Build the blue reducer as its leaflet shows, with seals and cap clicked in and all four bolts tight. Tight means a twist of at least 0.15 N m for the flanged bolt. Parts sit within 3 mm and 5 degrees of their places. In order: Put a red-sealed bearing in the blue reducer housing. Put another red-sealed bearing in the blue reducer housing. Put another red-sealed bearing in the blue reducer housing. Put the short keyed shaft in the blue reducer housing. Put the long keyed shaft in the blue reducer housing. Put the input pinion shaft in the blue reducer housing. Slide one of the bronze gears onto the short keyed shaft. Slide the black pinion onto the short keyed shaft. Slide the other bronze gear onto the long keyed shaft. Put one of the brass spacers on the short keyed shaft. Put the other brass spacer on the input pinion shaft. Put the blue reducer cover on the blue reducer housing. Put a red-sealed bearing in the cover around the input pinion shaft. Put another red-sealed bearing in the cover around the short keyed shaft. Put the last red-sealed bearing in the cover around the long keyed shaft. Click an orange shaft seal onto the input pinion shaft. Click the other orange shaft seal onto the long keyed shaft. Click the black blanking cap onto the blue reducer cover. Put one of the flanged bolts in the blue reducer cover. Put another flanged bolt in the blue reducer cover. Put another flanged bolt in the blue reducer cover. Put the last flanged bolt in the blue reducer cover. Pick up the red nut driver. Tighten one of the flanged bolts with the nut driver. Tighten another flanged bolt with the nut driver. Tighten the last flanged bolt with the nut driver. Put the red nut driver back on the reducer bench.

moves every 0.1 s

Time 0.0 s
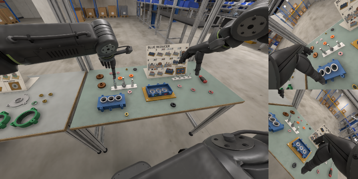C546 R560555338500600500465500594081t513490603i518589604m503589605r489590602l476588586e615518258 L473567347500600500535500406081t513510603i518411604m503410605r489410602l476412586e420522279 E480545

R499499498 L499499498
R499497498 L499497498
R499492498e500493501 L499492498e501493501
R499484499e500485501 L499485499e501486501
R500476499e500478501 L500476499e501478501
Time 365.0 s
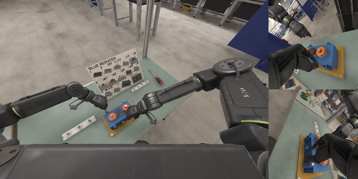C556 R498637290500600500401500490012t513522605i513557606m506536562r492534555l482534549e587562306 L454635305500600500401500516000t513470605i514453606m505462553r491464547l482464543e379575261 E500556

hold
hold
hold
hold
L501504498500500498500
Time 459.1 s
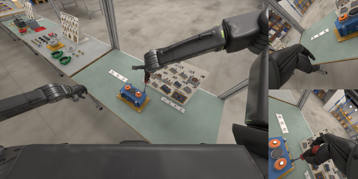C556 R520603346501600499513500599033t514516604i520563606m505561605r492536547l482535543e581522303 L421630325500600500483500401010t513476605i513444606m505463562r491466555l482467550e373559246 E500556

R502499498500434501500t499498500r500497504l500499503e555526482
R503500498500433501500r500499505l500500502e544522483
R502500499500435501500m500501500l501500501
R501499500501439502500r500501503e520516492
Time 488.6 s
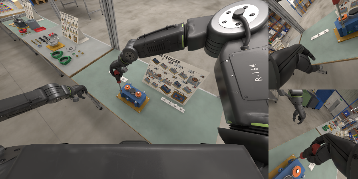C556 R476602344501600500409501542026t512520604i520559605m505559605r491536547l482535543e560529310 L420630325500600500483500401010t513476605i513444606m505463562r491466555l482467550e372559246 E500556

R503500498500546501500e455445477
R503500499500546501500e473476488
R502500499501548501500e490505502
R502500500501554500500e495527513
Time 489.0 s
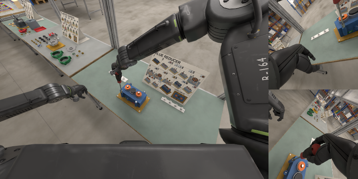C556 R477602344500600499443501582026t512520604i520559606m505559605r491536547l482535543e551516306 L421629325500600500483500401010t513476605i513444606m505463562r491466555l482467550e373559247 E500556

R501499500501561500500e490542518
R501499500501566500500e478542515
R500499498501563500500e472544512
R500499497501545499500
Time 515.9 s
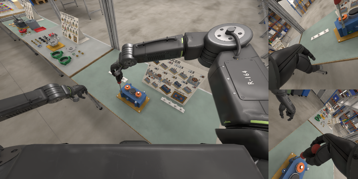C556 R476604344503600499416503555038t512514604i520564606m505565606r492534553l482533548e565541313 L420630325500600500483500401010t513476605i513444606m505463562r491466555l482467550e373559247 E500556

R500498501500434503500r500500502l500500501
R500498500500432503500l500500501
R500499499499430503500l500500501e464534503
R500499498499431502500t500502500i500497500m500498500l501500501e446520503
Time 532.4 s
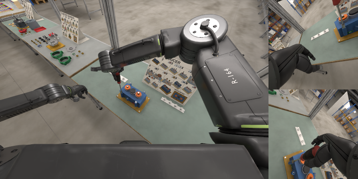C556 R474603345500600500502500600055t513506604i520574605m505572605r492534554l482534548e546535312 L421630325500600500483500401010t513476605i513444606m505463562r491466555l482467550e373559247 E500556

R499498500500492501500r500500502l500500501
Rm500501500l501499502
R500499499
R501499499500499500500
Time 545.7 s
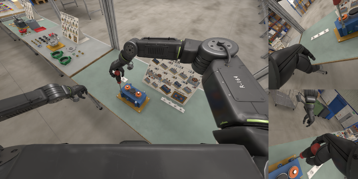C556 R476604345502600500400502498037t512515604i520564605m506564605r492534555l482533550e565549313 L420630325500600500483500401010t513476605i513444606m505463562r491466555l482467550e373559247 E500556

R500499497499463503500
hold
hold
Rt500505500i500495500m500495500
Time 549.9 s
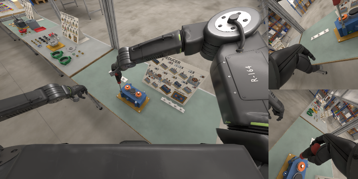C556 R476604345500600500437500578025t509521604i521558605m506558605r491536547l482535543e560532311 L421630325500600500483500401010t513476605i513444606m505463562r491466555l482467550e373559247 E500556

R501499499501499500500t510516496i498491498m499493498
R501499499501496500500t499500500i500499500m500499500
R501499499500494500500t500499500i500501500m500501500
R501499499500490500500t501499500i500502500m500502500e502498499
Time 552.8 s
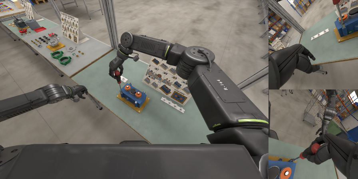C556 R476603345500600500413500450023t513522604i521558605m506558605r492533551l482533545e554556314 L421630325500600500483500401010t513476605i513444606m505463562r491466555l482467550e373559247 E500556

R502489498
R502488499r500501498l500501498
R502487499
hold
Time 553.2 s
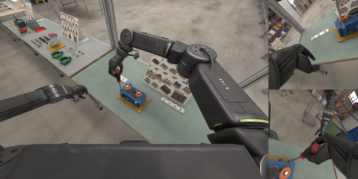C556 R476600345500600500413500450023t513522604i521558605m506558605r492534549l482534543e554554314 L421630325500600500483500401010t513476605i513444606m505463562r491466555l482467550e373559247 E500556

R501494498
Rr500501499l500501499
hold
hold
R509498493500495500500e505497500
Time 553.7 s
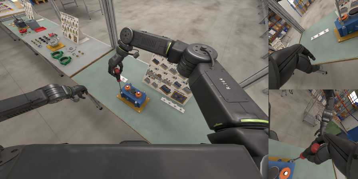C556 R476599345500600500413500451023t513522604i521558605m506558605r492535548l482535543e554554314 L421630325500600500483500401010t513476605i513444606m505463562r491466555l482467550e373559247 E500556

R517497487500490500500r500501499e512493500
R528496479500484500500e521489499 Le499501501
R535494474500480500500e525484498
R540494470500477500500e527481497
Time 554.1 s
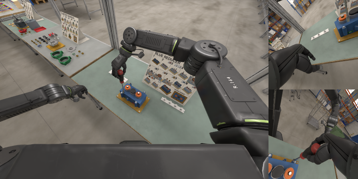C556 R483597339500600500421500438023t513522604i521558605m506558605r492536547l482535542e561550314 L421630325500600500483500401010t513476605i513444606m505463562r491466555l482467550e373559247 E500556

R541493469500475500500e527478495
R541493468500475500500e525475494
R540495469499475500500e521474493
R537498471499477500500e518477493
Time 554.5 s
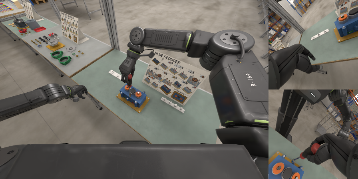C556 R496596330499600501441501419023t513522604i521558605m506558605r492536547l482535542e570542312 L420630325500600500483500401010t513476605i513444606m505463562r491466555l482467550e373559247 E500556

R533501475499480499500e515485494
R523505482499486499500e509491496
R514508490499491499500e501496499
R507507495499495500500e498497500
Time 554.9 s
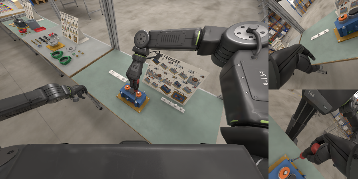C556 R504597324500600501457500410023t513522604i521558605m506558605r492536547l482535542e574538310 L420630325500600500483500401010t513476605i513444606m505463562r491466555l482467550e373559247 E500556

R503504498e496495500
R501501498500499500500e497496500
R501500498
hold
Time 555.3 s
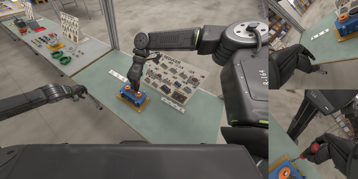C556 R504598323500600500459500409023t513522604i521558605m506558605r492536547l482535542e573537310 L420630325500600500483500401010t513476605i513444606m505463562r491466555l482467550e373559247 E500556

hold
hold
R502501498500507500500
R502502498500514500500
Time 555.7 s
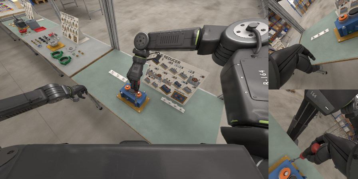C556 R504598323500600500457500410023t513522604i521558605m506558605r492536547l482535542e574537310 L420630325500600500483500401010t513476605i513444606m505463562r491466555l482467550e373559247 E500556

R502503498500519500500
R502503498500521500500
R501503498500521500500e514496494
R501503498500522501500
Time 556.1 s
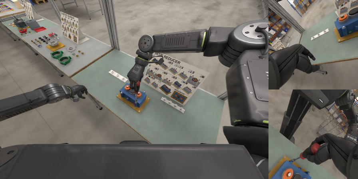C556 R504600323500600500438500421023t513522604i521558605m506558605r492536547l482535542e578536308 L420630325500600500483500401010t513476605i513444606m505463562r491466555l482467550e373559247 E500556

R501502498500522501500
R501501498500521501500
R501500499500515500500e511502496
R501500499
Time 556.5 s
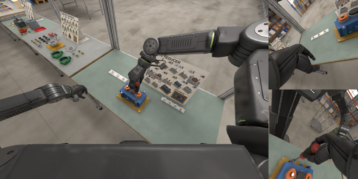C556 R504600323500600500422500437023t513522604i521558605m506558605r492536547l482535542e583535306 L420629325500600500483500401010t513476605i513444606m505463562r491466555l482467550e373558247 E500556

hold
R501500499
hold
hold
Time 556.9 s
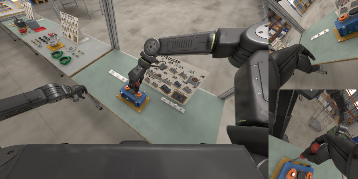C556 R504601323500600500420500439023t513522604i521558605m506558605r492536547l482535542e584536306 L420630325500600500483500401010t513476605i513444606m505463562r491466555l482467550e373558247 E500556

hold
R501499499501502500500
R500500500501505500500
R500500500500507500500t503521493i497488497
R501500499500507501500
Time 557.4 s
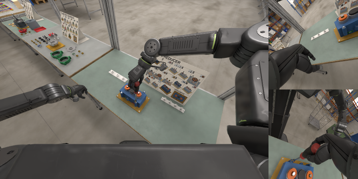C556 R504601323500600500417500444023t513522604i520558605m505558605r492536547l482535542e584535306 L420630325500600500483500401010t513476605i513444606m505463562r491466555l482467550e373558247 E500556

R501501499500508501500
R501501498500509500500
R501501499500512500500
R501500498500515500500
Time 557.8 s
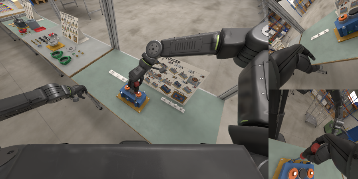C556 R504601323500600500412500453023t514522604i519558605m505557605r492536547l482535542e586535305 L420630325500600500483500401010t513476605i513444606m505463562r491466555l482467550e373558247 E500556

R501500499500517500500
R501501499500518500500
R501501499500518501500
R501501499500516501500
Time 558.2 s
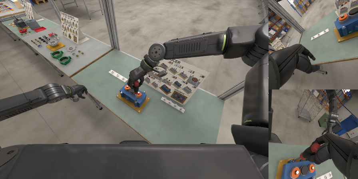C556 R504601323500600500404500472023t514522604i519558605m505557605r492536547l482535542e588532303 L420630325500600500483500401010t513476605i513444606m505463562r491466555l482467550e373559247 E500556

R502501499500508500500
R502502499500498500500
R501503499500493500500t501521493i499488496m500491497
R501504499
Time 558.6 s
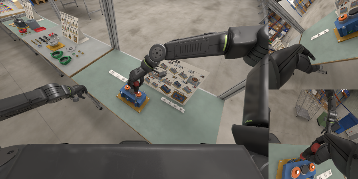C556 R504601324500600500404500472023t514522604i519558605m505557605r492536547l482535542e589532303 L420630325500600500483500401010t513476605i513444606m505463562r491466555l482467550e373559247 E500556

R501504499500496500500
hold
hold
hold
hold
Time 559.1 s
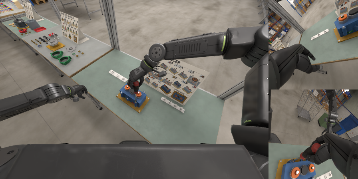C556 R504601324500600500404500471023t513522604i519558605m506557605r492536547l482535542e589533304 L420630325500600500483500401010t513476605i513444606m505463562r491466555l482467550e373559247 E500556

Re503512502
Re508525502
Rt500521493i499488497e511537502
Re512545501
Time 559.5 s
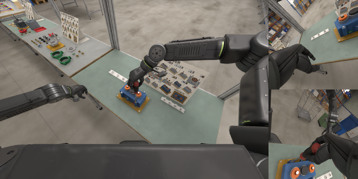C556 R504601324500600500405500470023t512522604i519558605m506557605r492536547l482535542e591538304 L420630325500600500483500401010t513476605i513444606m505463562r491466555l482467550e373559247 E500556

Re508547501
R502501499e507541500
R502497499e505527499
R502496498500504500500e505514498
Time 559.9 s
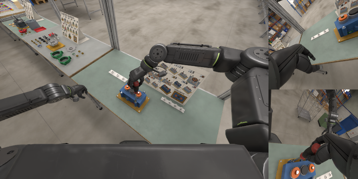C556 R504601323500600500404500471023t512522604i520558605m506558605r492536547l482535542e593551304 L420630325500600500483500401010t513476605i513444606m505463562r491466555l482467550e373559247 E500556

R502496497500511500500
R501496497500518500500
R501497497500522501500
R501498498500524501500
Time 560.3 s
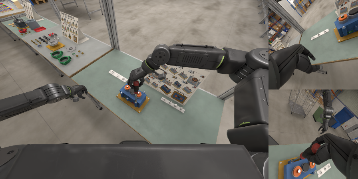C556 R504600323500600500401500486023t512522604i520558605m506558605r492536547l482535542e596551302 L420630325500600500483500401010t513476605i513444606m505463562r491466555l482467550e373558247 E500556

R501499498500525501500
R501499499500525500500
R501499499500524500500
R500499499500524500500e502489498
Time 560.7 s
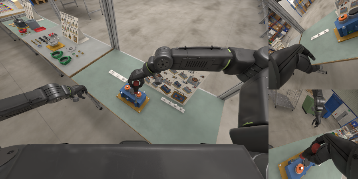C556 R504600323500600500402500517023t511522604i520558605m506558605r492536547l482535542e598548300 L420630325500600500483500401010t513476605i513444606m505463562r491466555l482467550e373559247 E500556

R501499499500524500500
R501499498500520500500
R501499499501513500500t503521493m499490497
hold
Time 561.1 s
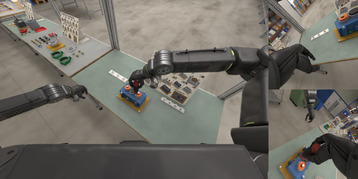C556 R504601323500600500407500537023t512522604i520558605m505558605r492536547l482535542e598546300 L420630325500600500483500401010t513476605i513444606m505463562r491466555l482467550e373559247 E500556

hold
hold
hold
hold
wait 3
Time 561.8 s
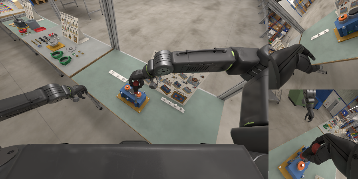C556 R504601323500600501408500538023t512522604i519558605m505558605r492536547l482535542e598545300 L420630325500600500483500401010t513476605i513444606m505463562r491466555l482467550e373559247 E500556

R501500499500502500500
R501501500500504500500
R501501500500505500500
R501501500500505500500
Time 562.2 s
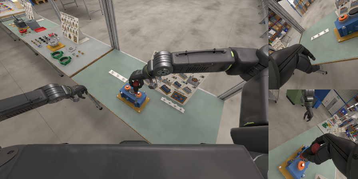C556 R504601323500600501409500542023t512522604i519558605m505558605r492536547l482535542e598546300 L420630325500600500483500401010t513476605i513444606m505463562r491466555l482467550e373559247 E500556

R501500500500505500500
hold
hold
hold
hold
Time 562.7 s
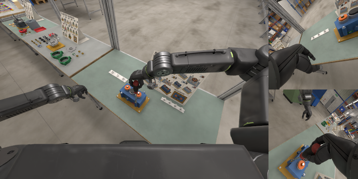C556 R504601324500600501411500545023t512522604i519558605m505558605r492536547l482535542e598546300 L420630325500600500483500401010t513476605i513444606m505463562r491466555l482467550e373559247 E500556

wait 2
R500499499500502501500
R500499499500503501500
R500500499500504500500
R501500499500505500500
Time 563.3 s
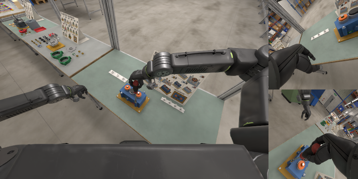C556 R504601324499600500412499547023t512522604i519558605m505558605r492536547l482535542e598546300 L420630325500600500483500401010t513476605i513444606m505463562r491466555l482467550e373559247 E500556

R501501499500505500500e498498501
R501501499500506500500
R501500499500510500500
R501500499500514500500
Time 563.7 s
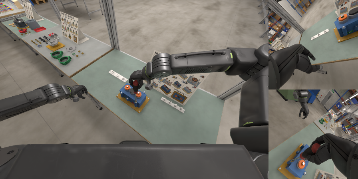C556 R504602324500600500416500554023t512522604i519558605m505558605r492536547l482535542e597546301 L420630325500600500483500401010t513476605i513444606m505463562r491466555l482467550e373559247 E500556

R500500498500518500500
R501500499501520500500
R501499499501521500500
R501499499500519500500
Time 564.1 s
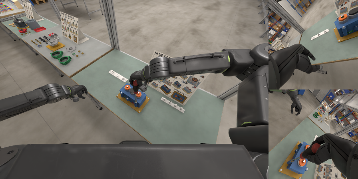C556 R504602324500600500429499570023t512522604i519558605m505558605r492536547l482535542e595547302 L420630325500600500483500401010t513476605i513444606m505463562r491466555l482467550e373559247 E500556

R501500499500510500500
R501501498500499500500
R501502498500494500500m500489496
R501503498500494500500
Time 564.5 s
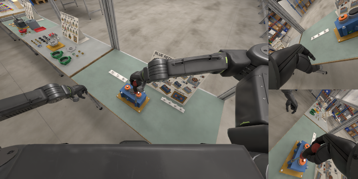C556 R504602324500600500433500574023t512522604i519558605m505558605r492536547l482535542e595547302 L420630325500600500483500401010t513476605i513444606m505463562r491466555l482467550e373559247 E500556

hold
R501500499
hold
hold
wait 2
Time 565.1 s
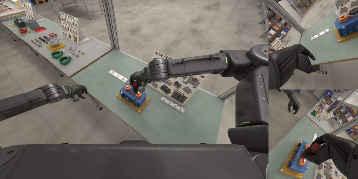C556 R504603324500600500431500572023t512522604i519558605m505558605r492536547l482535542e595548302 L420630325500600500483500401010t513476605i513444606m505463562r491466555l482467550e373559247 E500556

R501500499500516500500t503524491i499487496m499488495e492499505
R501500499500533500500t503525491e478493512
R500500498500546500500e465477517
R500499498500551500500e452460517
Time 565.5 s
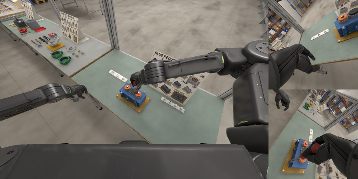C556 R503603324500600499453501588023t512522604i520558605m504557605r492536547l482535542e590545305 L420630325500600500483500401010t513476605i513444606m505463562r491466555l482467550e372559247 E500556

R500499499501553500500e441449514
R501499500501551500500e437444508
R502499500501537499500e451457503
R503499500501521499500
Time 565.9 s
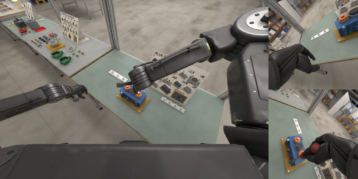C556 R503603324499600500506500600023t512522604i520558605m504557605r492536547l482535542e573529309 L420630325500600500483500401010t513476605i513444606m505463562r491466555l482467550e373559247 E500556

hold
hold
hold
hold
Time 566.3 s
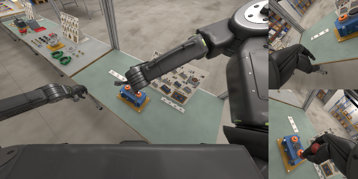C556 R504603324500600500513500599023t512522604i520558605m504557605r492536547l482535542e570527308 L421630325500600500483500401010t513476605i513444606m505463562r491466555l482467550e373559247 E500556

R500500498500498500500t501513496i499493498m500494498e499496499
R500500498500496500500t499500500i500499500m500499500e499492497
R501500498500495500500t500499500i500501500m500501500e499489496
R502500499500491500500t500499500i500502500m500502500e504492496
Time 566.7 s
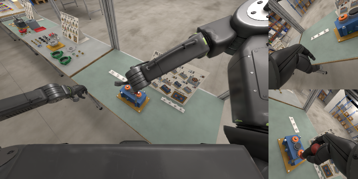C556 R504603324500600500510500600026t512519604i520558605m504558605r492536547l482535542e569525308 L421630325500600500483500401010t513476605i513444606m505463562r491466555l482467550e373559247 E500556

R502500499500474500500t500499500i500503500m500503500
R502500499500454500500t500498500i500503500m500503500
R502500499500439500500t500494500i500505500m500504500r500500502l500499503e551503484
R503499498500433501500t501496500i500503500r500499503e548498480
